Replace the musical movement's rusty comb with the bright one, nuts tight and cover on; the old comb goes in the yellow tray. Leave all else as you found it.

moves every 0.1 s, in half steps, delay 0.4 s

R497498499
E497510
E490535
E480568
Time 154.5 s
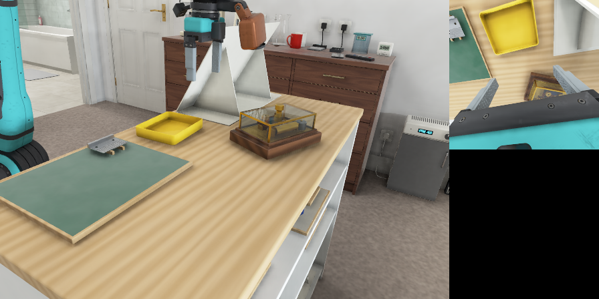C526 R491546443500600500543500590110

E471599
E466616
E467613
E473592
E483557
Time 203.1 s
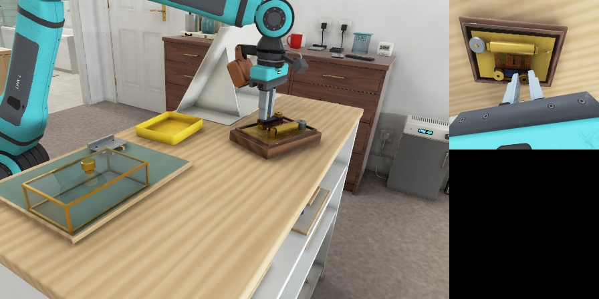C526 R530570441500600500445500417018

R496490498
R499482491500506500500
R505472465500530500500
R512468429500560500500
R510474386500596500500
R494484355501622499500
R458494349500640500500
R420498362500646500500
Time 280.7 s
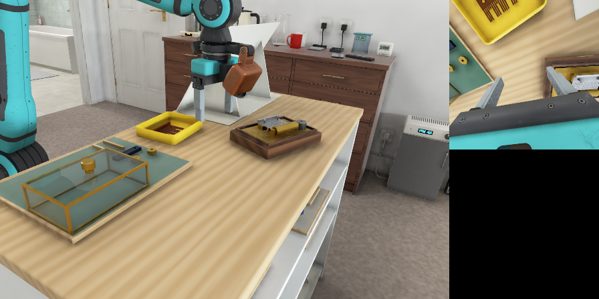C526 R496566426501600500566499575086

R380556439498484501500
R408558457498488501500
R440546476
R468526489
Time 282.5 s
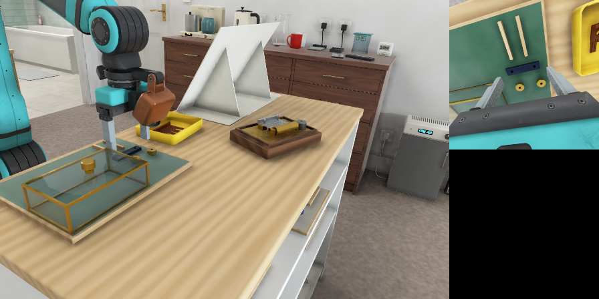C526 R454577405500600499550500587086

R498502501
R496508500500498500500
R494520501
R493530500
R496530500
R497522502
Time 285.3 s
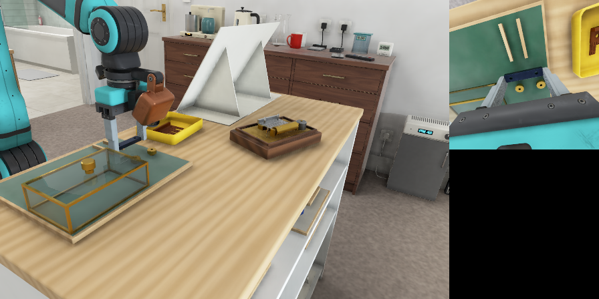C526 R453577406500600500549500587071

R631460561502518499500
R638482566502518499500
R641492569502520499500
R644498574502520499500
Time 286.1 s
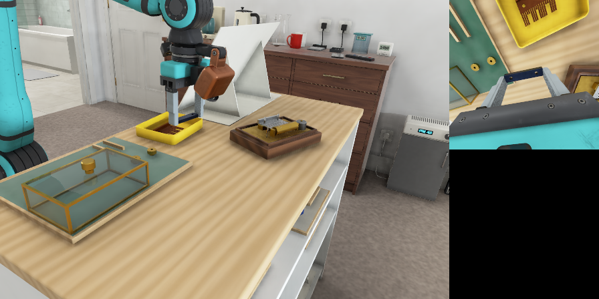C526 R486566421499600500562501579071

R644500564501518499500
R632500562501518499500
R614500560501514499500
R578500542501510499500
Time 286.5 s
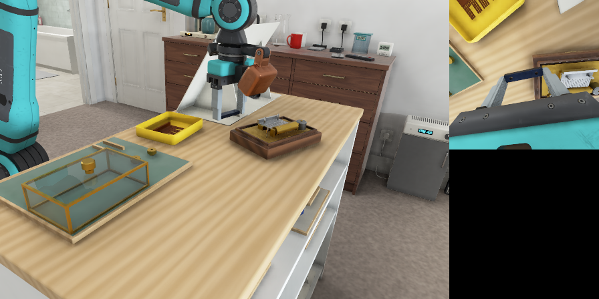C526 R510567432500600499570501571071

R545504525500506500500
R519502508
R506502502
hold
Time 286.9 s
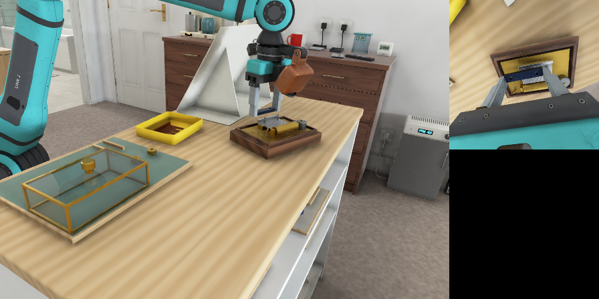C526 R532567442500600500577500564071

R498498499
hold
hold
hold
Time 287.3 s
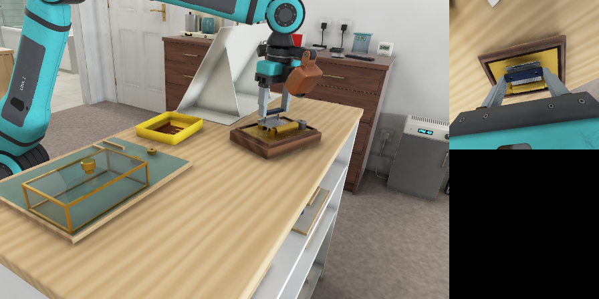C526 R536568444499600500578501563071

hold
R497496497
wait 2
R497496497
hold
R498500496
R500506497
R500510497
R500510500
R497510500
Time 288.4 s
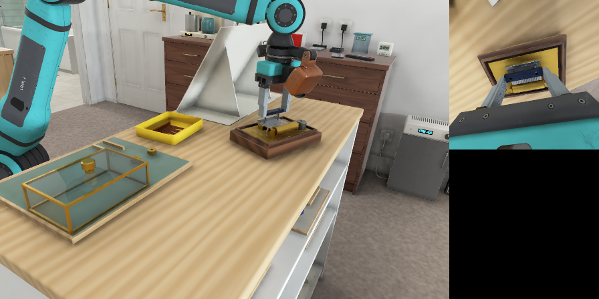C526 R536568444500600500578500563071

R497510500
R497508497
R497502497
R495500496
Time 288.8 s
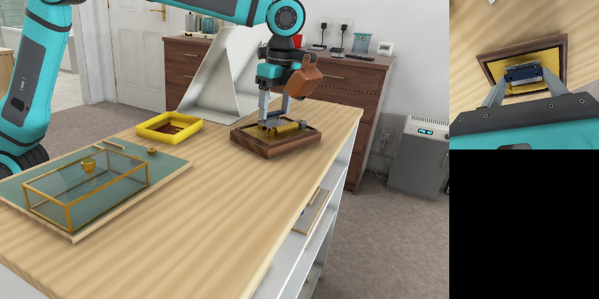C526 R536569444499600500578501563071

R495500496
R498498496
R501498496
R503498497
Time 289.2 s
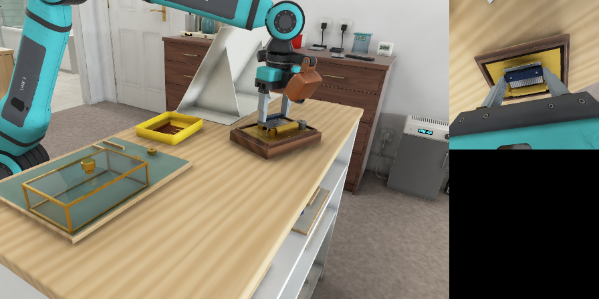C526 R536571444499600500578501563071

R504498501
R500498503
R499498504
R494498501
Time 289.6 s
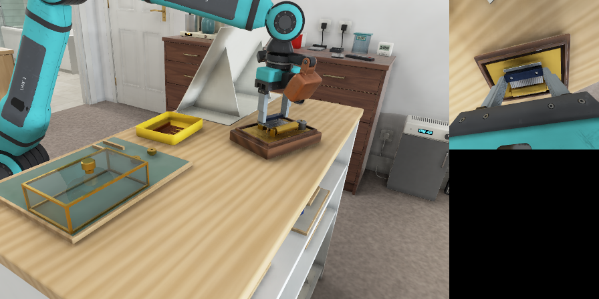C526 R536572444499600500578500563071

R493500497
R494500495
R497498495
R499496494
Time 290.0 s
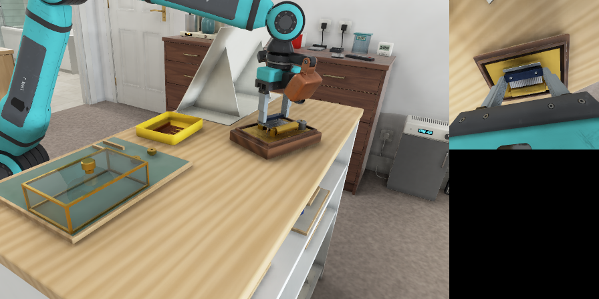C526 R536572444500600500578500563071

R501496496
R500496497
R500498497
R497502498
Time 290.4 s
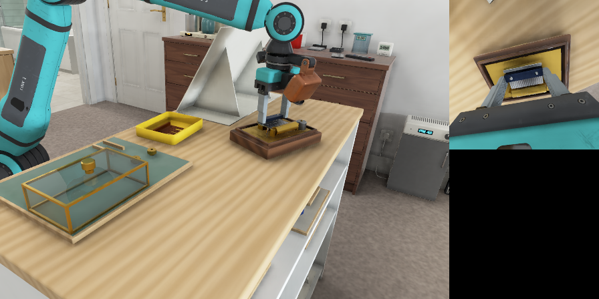C526 R536572444500600500578500563071

R497504498
R497506498
R497504497
hold
hold
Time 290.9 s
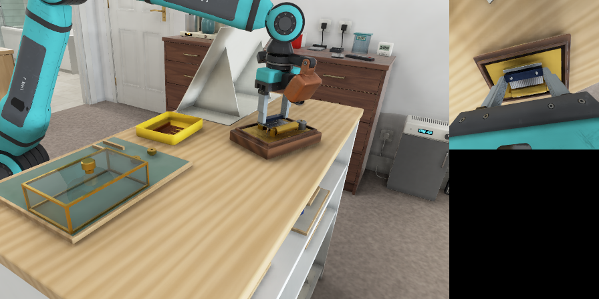C526 R536572444499600500578500563071

hold
R497498497498500499515
hold
hold
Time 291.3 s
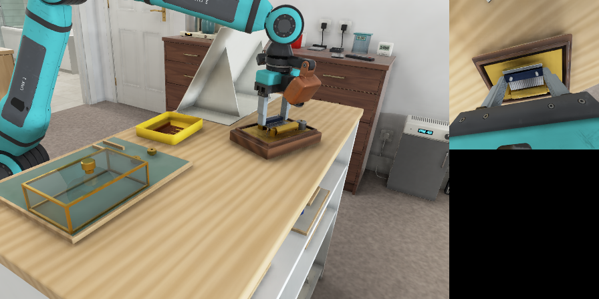C526 R536573444500600500578500563071

R497498500500500500500
R498496499
R498488499
R497474498
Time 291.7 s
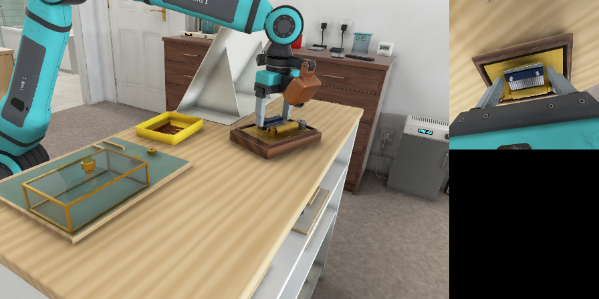C526 R536574443500600500578500562086

R489458494
R477446487500496500500
R445454466500492500500
R412472447500486500460
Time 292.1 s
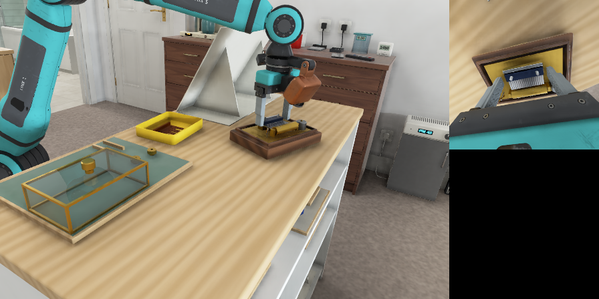C526 R536573443500600500578500562086

R383486428500484500460
R365492421501482498460
R359496415500482500471
R356498410500480500500
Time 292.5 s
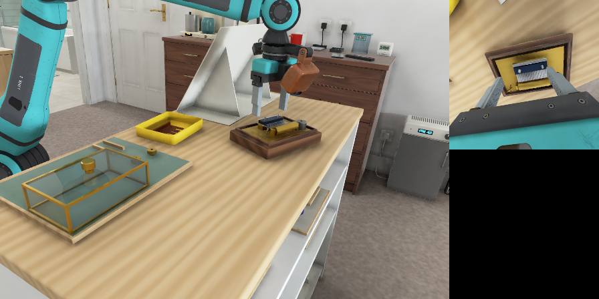C526 R531566441500600500576501565086

R358498410499480501500
R358498413499480501500
R359498416499480501500
R358502418500480500500
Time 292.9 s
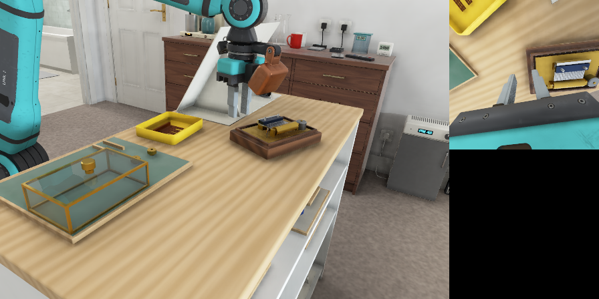C526 R510565428500600500569500572032

R360514417500480500500
R363528420498480501500
R379544428498482501500
R399554442498486501500
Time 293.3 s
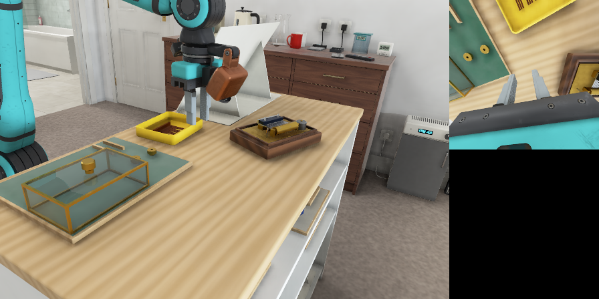C526 R487565413500600500561500579032

R432548462
R462534483498496501500
R484518496
hold
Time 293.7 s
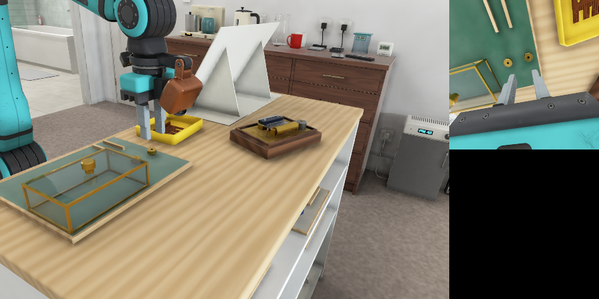C526 R466570401501600500552499586032

hold
hold
R499498503
hold
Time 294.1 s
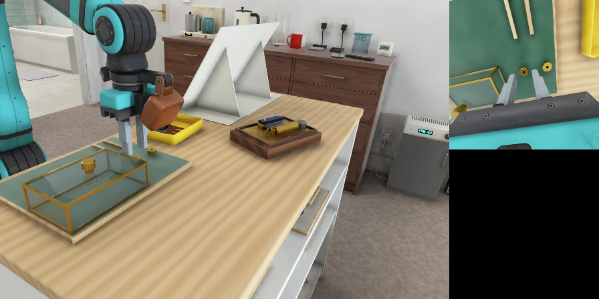C526 R459576397500600500549500587032

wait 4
R499498503
hold
hold
R499498503
hold
hold
hold
R497498499
R497504499
R497514499
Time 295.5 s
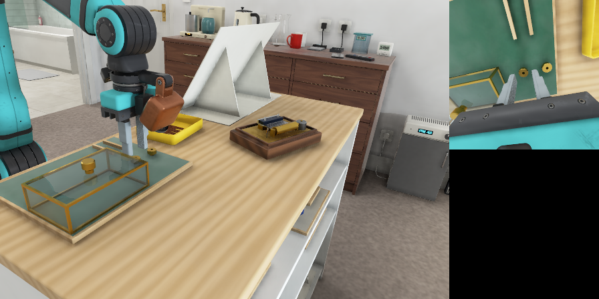C526 R459577398500600500549500587032

R498524501
R499532503
R499528503
R498522504
hold
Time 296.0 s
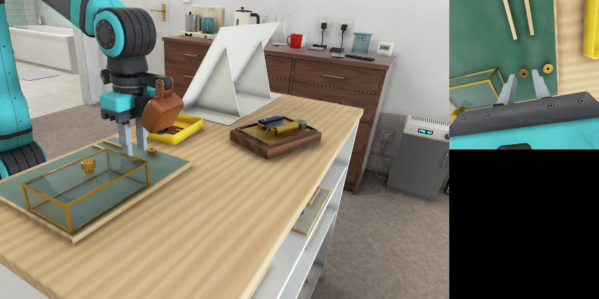C526 R459578397500600500549500587032

hold
hold
R500498500500500500480
hold
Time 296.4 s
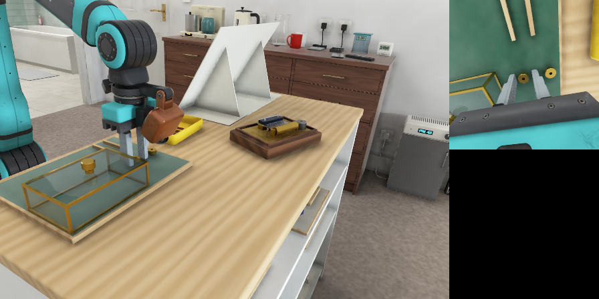C526 R459583398500600500549500587032

hold
hold
R499496503
R498486501
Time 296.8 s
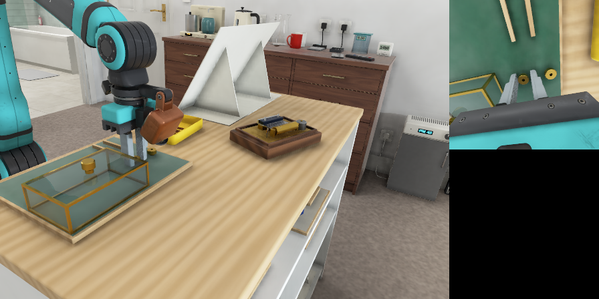C526 R459583398500600500549500587018

R498474501
R497464502
R497462502
R497472502
R498484501
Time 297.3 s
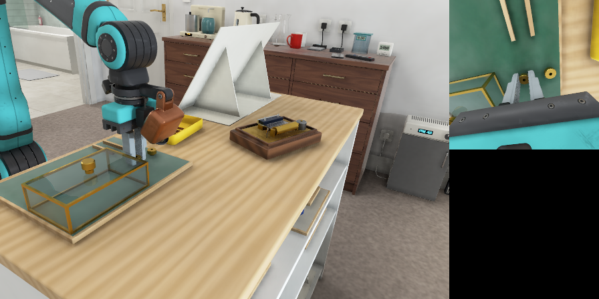C526 R459582398500600500549500587018

hold
hold
hold
R509488500500490500500
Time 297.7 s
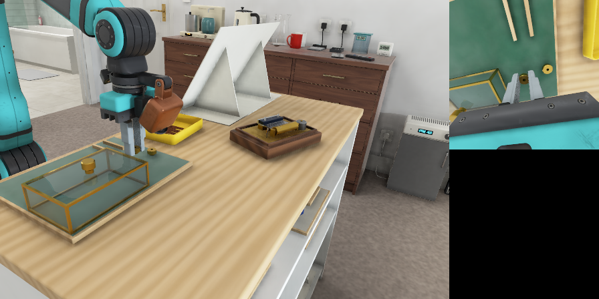C526 R459577398500600500549500587018

R524476498500476500500
R559454499500446500500
R591440503500414500500
R619446509500388500500
R630464514500372500500
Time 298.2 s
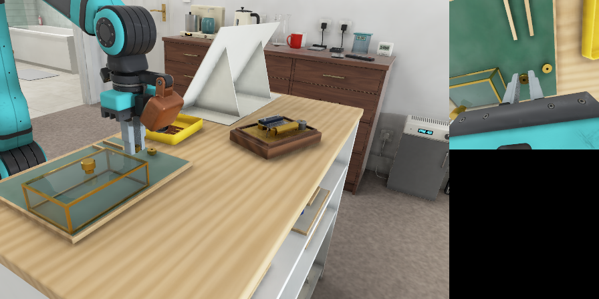C526 R459576398500600500547500588018

R635482525500364500500
R635490536502362498500
R634494549502362499500
R631494561501362498500
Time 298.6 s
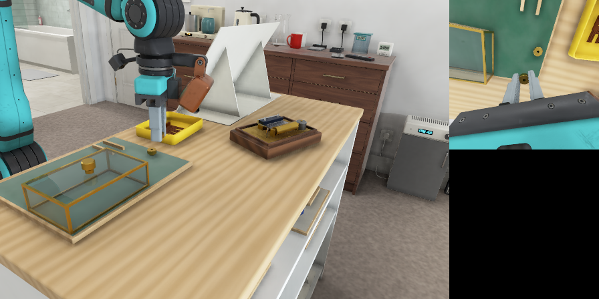C526 R474568398500600500501500600018

R623496573500360500500
R615496584500360500500
R603496592500360500500
R593496599502362499500
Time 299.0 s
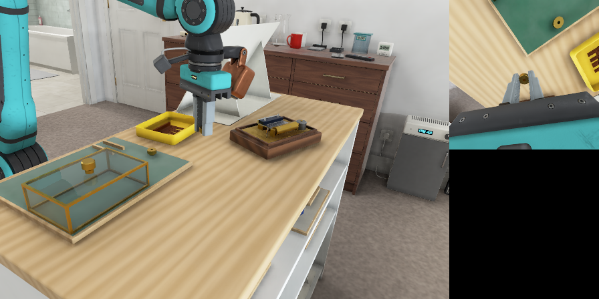C526 R496567404500600500430500571018

R585496606502362500500
R579500610502364500500
R568502606500376500500
R552504594500396500500
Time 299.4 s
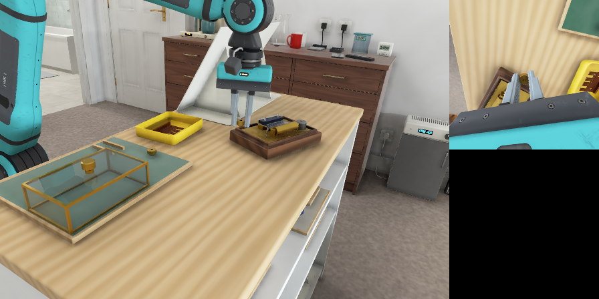C526 R515566417500600499400500500018

R531504563501428498500
R514506536501460499500
R502504513502482499500
hold
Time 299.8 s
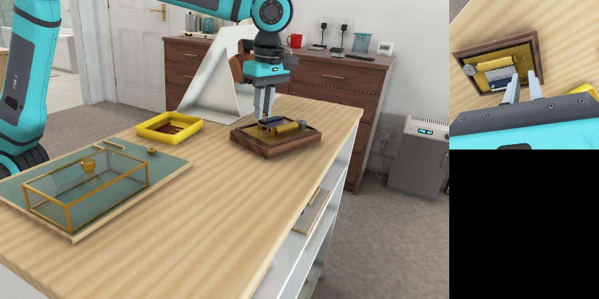C526 R528567435500600499427499432018

hold
hold
R497498499
hold
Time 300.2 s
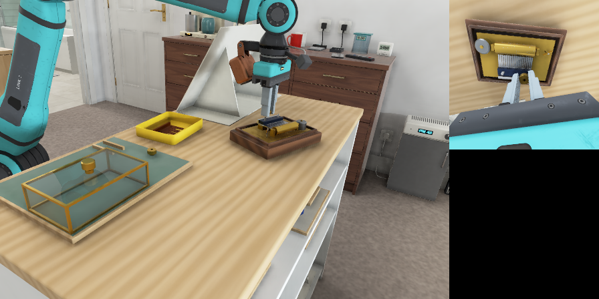C526 R531568441500600500446500416018

hold
hold
hold
R495496496
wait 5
R496498500
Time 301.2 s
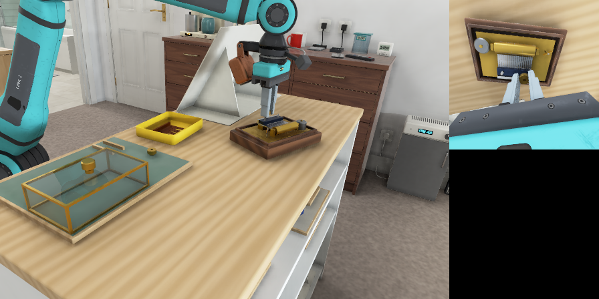C526 R531568441500600500446500416018

hold
R494496502
R496498500
R496502500
R497506499
R497508499
R499508498
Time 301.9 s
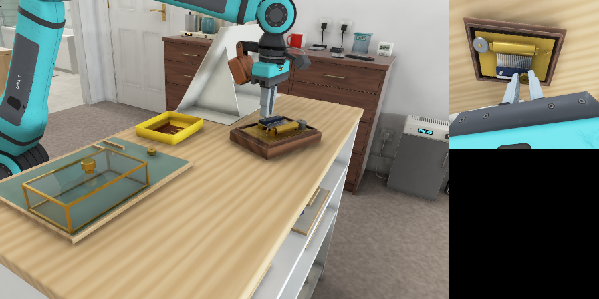C526 R531568441500600500446500416018

R499508498
R499506498
R497504499
hold
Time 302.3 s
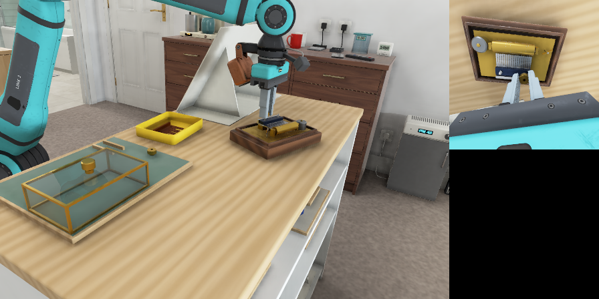C526 R530569441500600500446500416018

hold
R497500499500528500500
R497500499500558500500
R496500498500596500500
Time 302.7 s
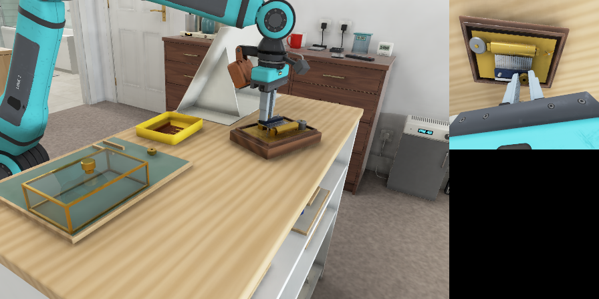C526 R531571441500600500446500416018

R496500498500622500500
R496500499500638500500
R494500498500646500500
R494500498500648500500
R494500499500648500500
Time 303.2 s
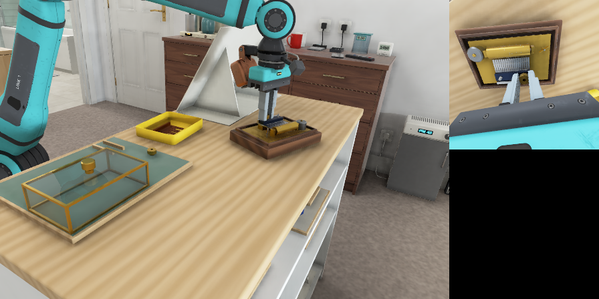C526 R531571441500600500427500432018

R494498498500648500500
R496498499500648500500
R496498500500648500500
R496498501500648500500
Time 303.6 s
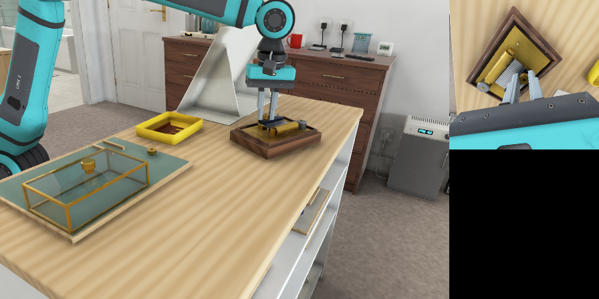C526 R530571441500600500400500505018

R496498502500646500500
R496498503500646500500
R498498501500646500500
R498498502500646500500
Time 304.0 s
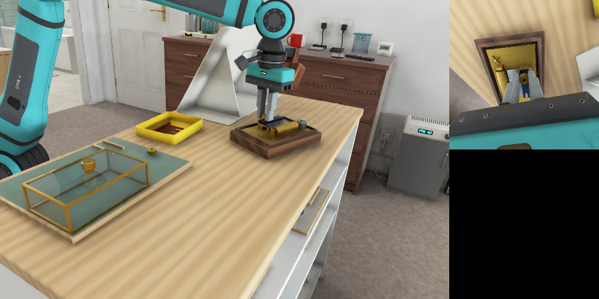C526 R530571441500600500437500577018

R498500502500646500500
R498500501500646500500
R498500501500648500500
R499500501500648500500
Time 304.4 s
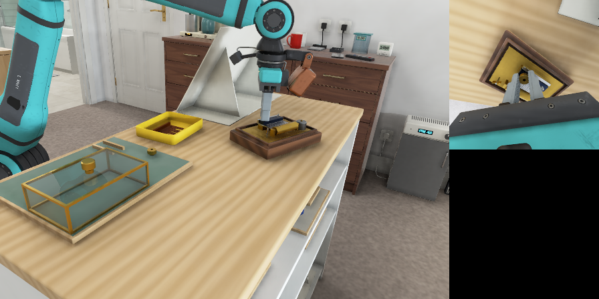C526 R530571441500600500515500599018

R500500500500646500500
R498498499500646500500
R498498498500646500500
R498498498500646500500
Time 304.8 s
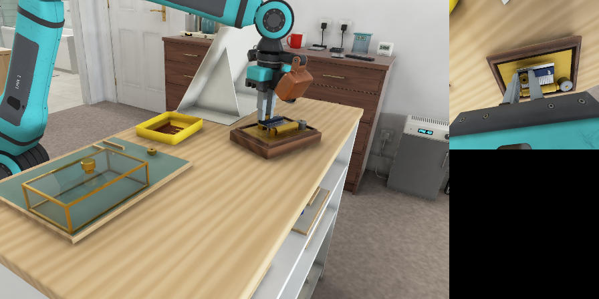C526 R530571442500600500583500555018

R498498499500646500500
R499498498500644500500
R498498497500628500500
R497498497500606500500
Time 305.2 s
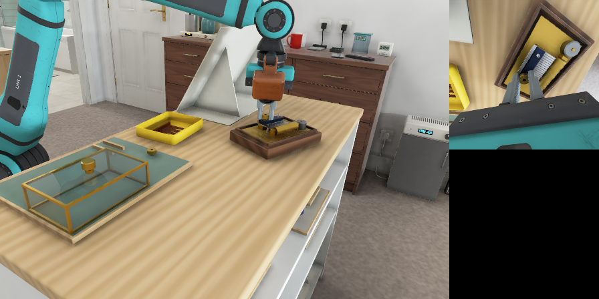C526 R530571442500600500597500476018

R497498498500568500500
hold
hold
hold
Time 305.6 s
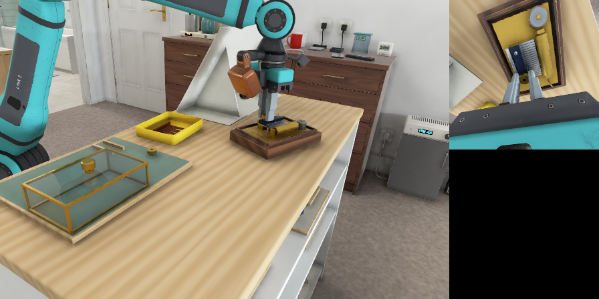C526 R531571441500600500549500413018

hold
R496498499500500500515
R496498499500500500509
R498498500500496500500
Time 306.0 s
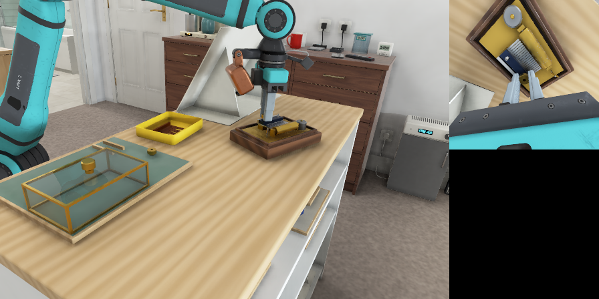C526 R531571441500600500521500402018

R498498500500472500500
R498498500500442500500
R498496500500406500500
R496496499500380500500
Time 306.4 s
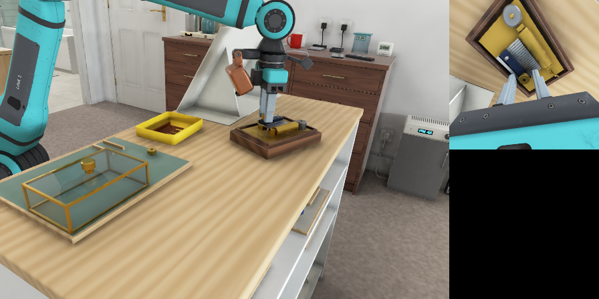C526 R530571441500600500521500402033

R497496501500362500500
R497498500500356500500
R499498498500354500500
R499498498500354500500
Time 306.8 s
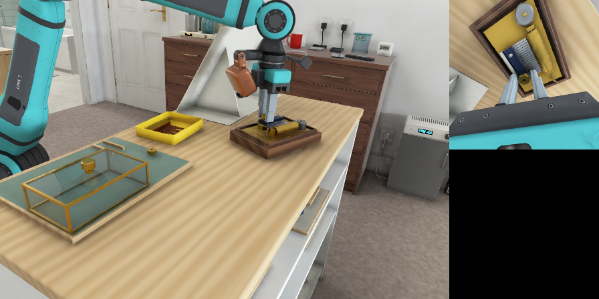C526 R530571441500600500545500411027

R499496498500354500500
R498496498500354500500
R496496498500354500500
R494498498500354500500
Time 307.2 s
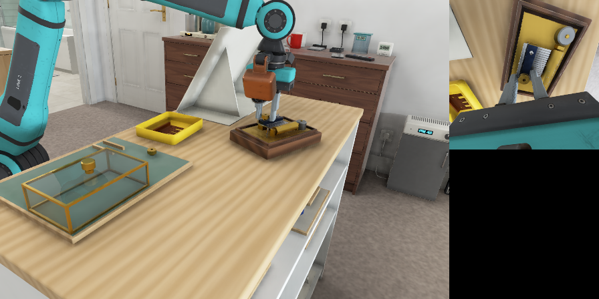C526 R530571441500600500595500470027

R497496498501352498500
R496496499501352499500
R497496500502354499500
R497498499500354500500
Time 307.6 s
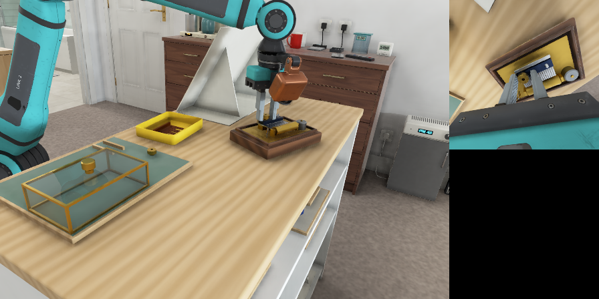C526 R531571441500600500586501550027

R496498501500354500500
R496498500500354500500
R496496501500354500500
R498496499500354500500
